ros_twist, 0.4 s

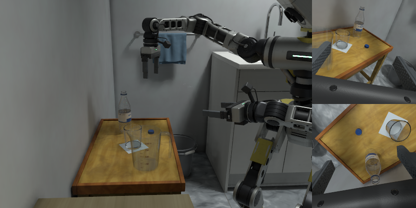R 311 -560 311, 0 0 -100, 94 35 0, 110. L 361 -197 238, -4 -98 -17, -100 4 0, 110. Camera 1140 230 539, -70 -64 -31, -68 74 0

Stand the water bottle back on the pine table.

finished: true
